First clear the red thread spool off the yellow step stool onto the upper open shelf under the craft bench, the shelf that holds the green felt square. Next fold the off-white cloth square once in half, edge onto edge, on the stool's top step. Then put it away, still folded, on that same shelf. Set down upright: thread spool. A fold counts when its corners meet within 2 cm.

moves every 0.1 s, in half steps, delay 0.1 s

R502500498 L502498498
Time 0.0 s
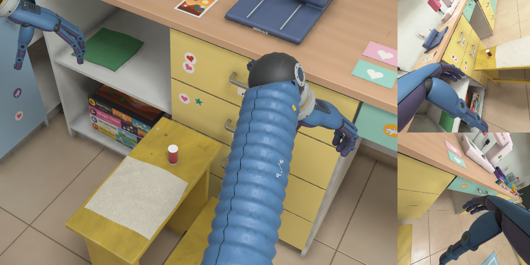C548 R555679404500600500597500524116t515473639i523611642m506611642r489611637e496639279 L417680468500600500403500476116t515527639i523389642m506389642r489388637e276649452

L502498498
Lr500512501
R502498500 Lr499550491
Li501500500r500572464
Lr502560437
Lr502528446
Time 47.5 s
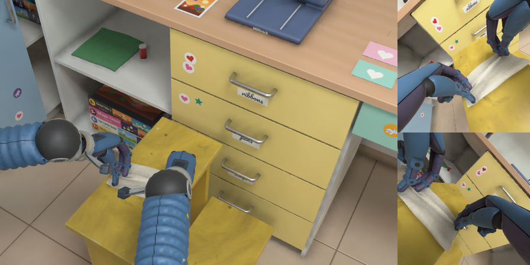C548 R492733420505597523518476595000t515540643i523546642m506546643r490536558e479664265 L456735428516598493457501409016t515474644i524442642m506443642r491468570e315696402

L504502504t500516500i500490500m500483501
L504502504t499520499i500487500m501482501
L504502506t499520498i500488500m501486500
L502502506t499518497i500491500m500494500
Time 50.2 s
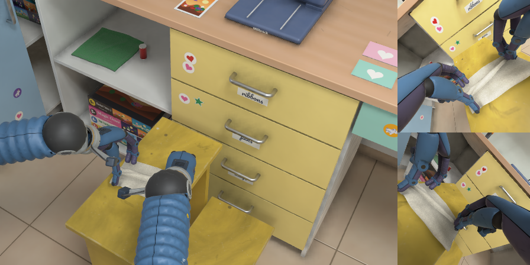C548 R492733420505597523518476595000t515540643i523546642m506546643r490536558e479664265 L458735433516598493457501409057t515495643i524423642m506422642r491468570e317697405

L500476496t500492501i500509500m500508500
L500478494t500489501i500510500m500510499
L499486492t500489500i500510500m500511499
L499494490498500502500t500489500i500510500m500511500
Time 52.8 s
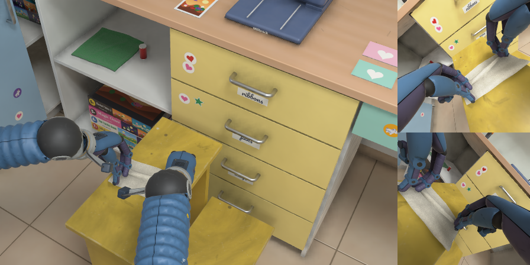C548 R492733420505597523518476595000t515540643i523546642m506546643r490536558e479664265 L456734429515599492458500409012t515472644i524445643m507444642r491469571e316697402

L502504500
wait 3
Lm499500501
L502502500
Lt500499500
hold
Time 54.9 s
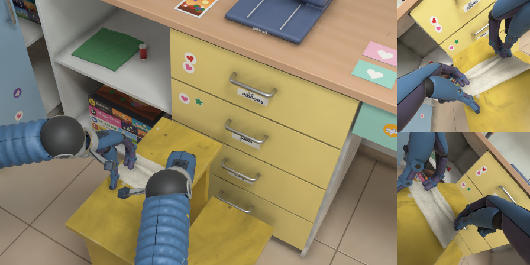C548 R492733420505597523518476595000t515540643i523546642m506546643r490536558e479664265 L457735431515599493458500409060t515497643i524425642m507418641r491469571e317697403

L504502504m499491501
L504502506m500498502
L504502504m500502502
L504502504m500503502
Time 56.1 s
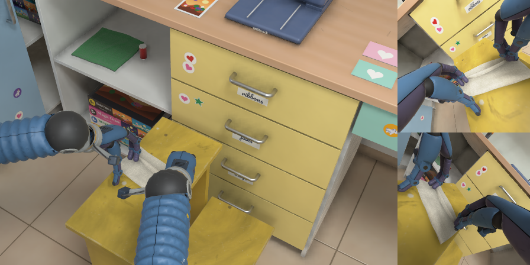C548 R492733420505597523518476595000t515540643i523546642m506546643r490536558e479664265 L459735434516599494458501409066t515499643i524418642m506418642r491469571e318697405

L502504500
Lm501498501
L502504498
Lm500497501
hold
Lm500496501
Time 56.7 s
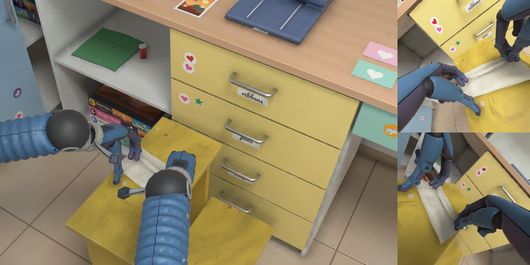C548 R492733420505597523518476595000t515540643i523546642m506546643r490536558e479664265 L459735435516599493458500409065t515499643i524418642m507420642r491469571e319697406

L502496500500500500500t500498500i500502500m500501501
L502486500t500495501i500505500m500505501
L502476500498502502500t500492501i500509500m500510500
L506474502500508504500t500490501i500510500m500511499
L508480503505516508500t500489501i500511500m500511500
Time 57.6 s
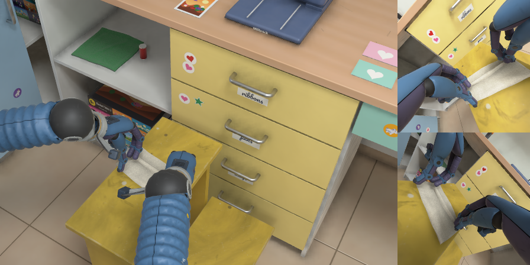C548 R492733420505597523518476595000t515540643i523546642m506546643r490536558e479664265 L461729437507600496445501417027t515481645i524438642m507439642r491469571e322695416

L508494505507516508500t500496500i500504500e503486544
Li499502499m500502499r500500499
Lt500492500i499503499m500504498r500500497
Lt500499500i500501500m499500500r500500499
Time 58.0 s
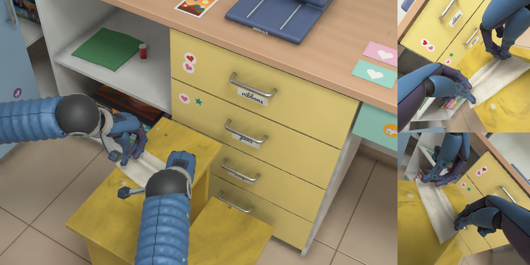C548 R492733420505597523518476595000t515540643i523546642m506546643r490536558e479664265 L462729439501600501435501424015t515474645i524444642m507444642r491469571e324693424

Lt500498500i500502500m500501500
L502498500t500503500i500499501m500498501r500500502
Li500499500r500500501
hold
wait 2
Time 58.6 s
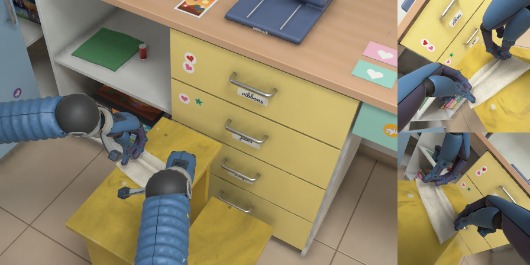C548 R492733420505597523518476595000t515540643i523546642m506546643r490536558e479664265 L462728439501600501435501424014t515473645i523444642m506444642r491469570e324693424

L502512498
L504524500
L504528500
L502522500
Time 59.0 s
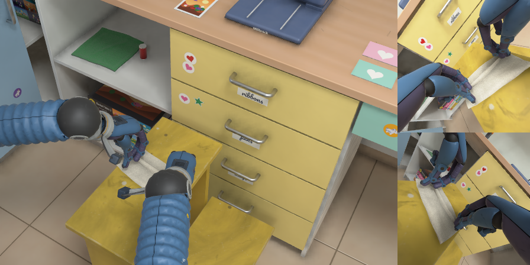C548 R492733420505597523518476595000t515540643i523546642m506546643r490536558e479664265 L462731439501600501435501424014t515473645i523444642m506444642r491469570e324694423

L502514498
hold
hold
hold
Lt500500499
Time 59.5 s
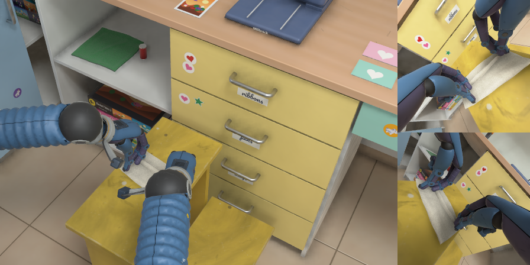C548 R492733420505597523518476595000t515540643i523546642m506546643r490536558e479664265 L462734439501600501435501424014t515473645i523444642m506444642r491469570e324694422

L500500500
L500502500
L502504500
L502504498
Lt499502500
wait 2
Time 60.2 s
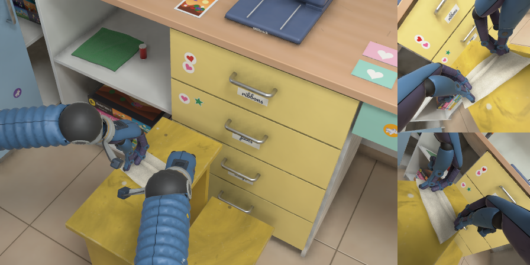C548 R492733420505597523518476595000t515540643i523546642m506546643r490536558e479664265 L462735439501600501435501424013t515472644i523444642m506444642r491469570e324694422

Lt500502500
Lt500502500
hold
Lt500503500
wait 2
L502504500t500507500i500496500m500496500
L502504502t500512500i500493500m500493500
L504504504t501516500i500490500m500490500
L504504504t501519499i500489500m500490500
L504504504t501520498i500489500m500489500
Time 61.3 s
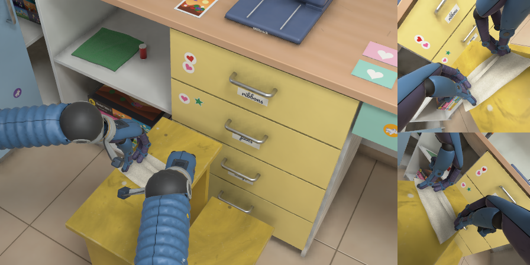C548 R492733420505597523518476595000t515540643i523546642m506546643r490536558e479664265 L463735439501600500435501424029t515481644i523437642m506437642r491469570e324694423

L504504502t500520497i500488500m500486500
L504504504t500519496i500489500m500488500
L506502504502500500500t500516496i500490500m500490500
L506500504
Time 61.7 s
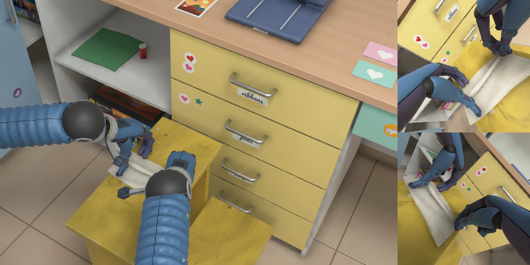C548 R492733420505597523518476595000t515540643i523546642m506546643r490536558e479664265 L463735440501600500435501424068t515504642i523422642m506421642r491469570e325694423

L506500504t500505498
L504502504t500493501m500498500
L504502504t500489502
L506504506t499490502
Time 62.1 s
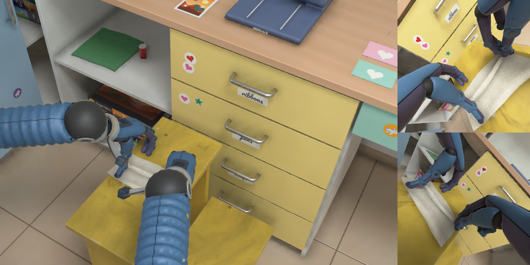C548 R492733420505597523518476595000t515540643i523546642m506546643r490536558e479664265 L464735441501600501435501424079t516511640i523417642m506417642r491469570e326694423

L506504506t500497501i500501500m500501500
L504504506t500493502i500505500m500505499r500500498
L504504506t500498500i500500501m500501500r501500500
L504504506i500501500
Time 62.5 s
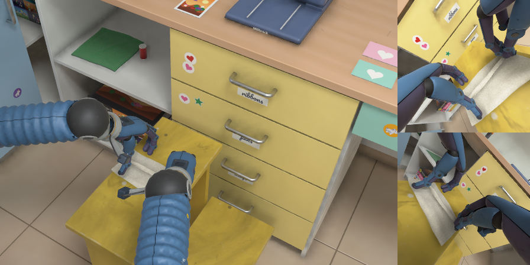C548 R492733420505597523518476595000t515540643i523546642m506546643r490536558e479664265 L465735442500600500435501424073t515506642i524418642m506417642r491469570e327694424

L506504504t500492502i500503500m500503500r500500499
L506504504t500496501i500497500m500499500r499500500
L506504506t500496501i500496500r499500501
Lt501495501i500495500
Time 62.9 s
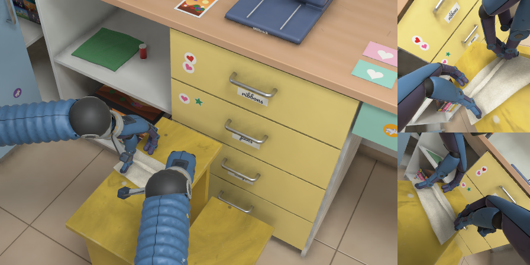C548 R492733420505597523518476595000t515540643i523546642m506546643r490536558e479664265 L466735443500600500435500424069t514504642i523420642m506419642r492469569e328694424

L502502502i500497500
L502502500504500498500t501494501i500498500
Li500499500
Lt501495501i500501500
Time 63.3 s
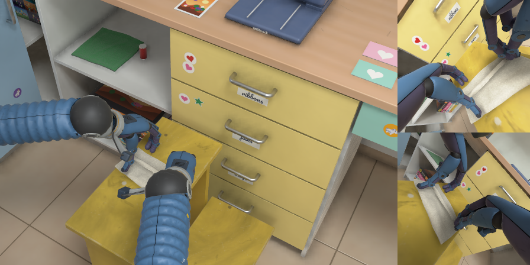C548 R492733420505597523518476595000t515540643i523546642m506546643r490536558e479664265 L466735444501600501435501424072t515503642i523415642m507416642r491469571e328694425

hold
hold
R502500502t501512498i499495497m500493496r500499501
R502500504t500498501i500505499m500504498r501498505
R502498506t500484501i502515500m500514499r501498506
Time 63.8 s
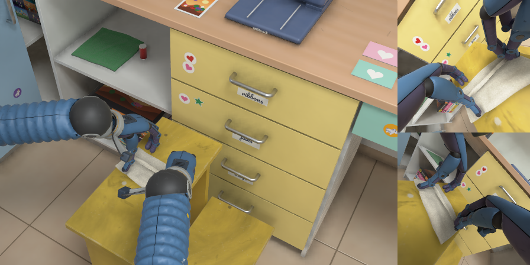C548 R492733421505597523518476595000t515540643i524547642m506547643r490535559e479664265 L466735444501600501435501424070t515501642i523416642m507416642r491469571e328694425

R502498504t499479501i500513500m500517500r501496509
R502498504t500482500i500512501r500498508
R502498504t500492500i499505500
R502498506t500498500r500500502 Lt502496501
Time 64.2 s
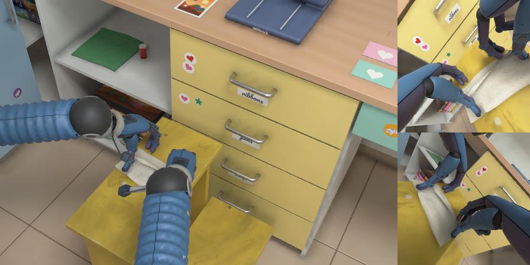C548 R492733422505597523518476595028t515520644i524563642m506564642r491531569e479664266 L466735444501600501435501424070t515501642i523416642m507416642r491469571e328694425

R504498506
R504498506
R502498506
R502498506
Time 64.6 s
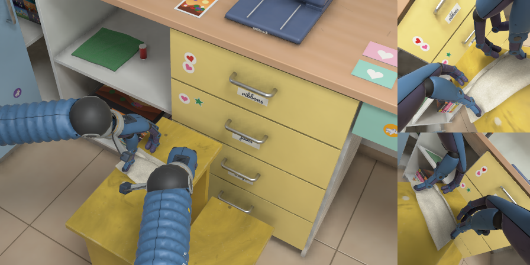C548 R493732423505597523518476595030t515519644i524564642m506564642r492531570e480663268 L466735444501600501435501424070t515502642i523416642m507416642r491469571e328694425

R502498506
hold
hold
hold
R500486498t500501500m500499500 L502490500t501496501
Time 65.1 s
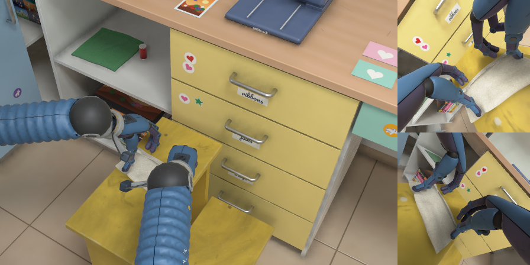C548 R493732424505597523518476595030t515519644i524564642m506564642r492531570e480663269 L466735444501600501435501424070t515501642i523416642m507416642r491469571e328694425

R500476496500502502500 L500478500t500495501i500504500m500504500
R500478494498512506500t500506500i500498499m500497499r500500499 L500472500t499494500i500508500m500507500
R497488490497520512500t500501500i500499500m500499500r500500501 L498474498500500498500t499492500i500510500m500510500
R495496488497526516500t500502500m500499500r500500501 L494482496495500492500t500490501i500511500m500511500
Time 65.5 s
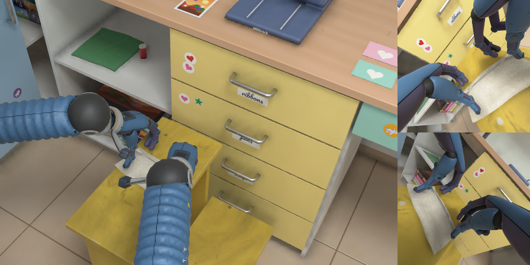C548 R493729424504597523522477595027t515521644i524563642m506563642r492531570e479664267 L466732444501600502435502424061t515496643i523420642m506420642r491469571e328694425

R495498488495528518500t500507500i499496500m500496499r500500498 L490490495491500487500t500491500i500510500m500511500
R493500488495526518500t500499500i500498500m500499500r500500499 L485498493491502487500t500491500i500511500m500511500
R493498488497526516500t500498500 L486498495491502487500t500495500i500505500m500504500
R493502486497526516500r500500501e470526506 L486500495491500485500t500496500i500505500m500504500
